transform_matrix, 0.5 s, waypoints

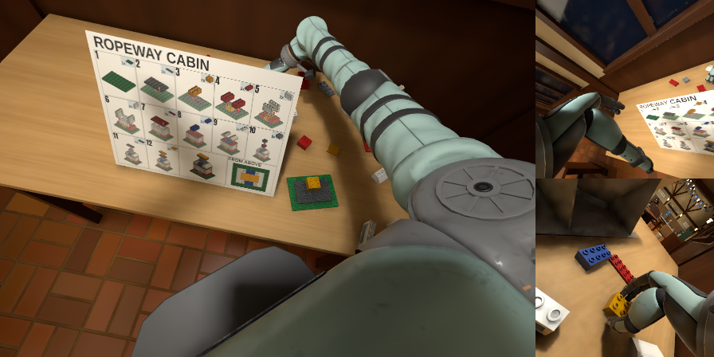R 623 -369 719, 0 0 -100, 42 91 0, 35, tips 13 15 105, 18 63 105, 4 63 105. L 468 3 1179, 0 0 -100, -100 0 0, 81, tips 13 10 103, 18 -89 104, 3 -90 105. Base. Head -30 55. Camera 156 -38 1278, 32 -29 -90, -49 -87 10
right matrix: -0.905 0.425 0.001 0.623 0.425 0.905 0.002 -0.369 0.000 0.002 -1.000 0.719; gripper: 0.035; thumb: 0.013 0.015 0.105; index: 0.018 0.063 0.105; middle: 0.004 0.063 0.105
left matrix: 0.001 -1.000 0.001 0.468 -1.000 -0.001 0.002 0.003 -0.002 -0.001 -1.000 1.179; gripper: 0.081; thumb: 0.013 0.010 0.103; index: 0.018 -0.089 0.104; middle: 0.003 -0.090 0.105
base: 0.000 0.000 0.000
head: -0.524 0.960

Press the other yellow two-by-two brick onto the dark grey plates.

right gripper: 0.013; thumb: 0.013 0.031 0.102; index: 0.018 0.050 0.104; middle: 0.004 0.055 0.105
base: 0.000 0.000 0.001
head: -0.522 0.959
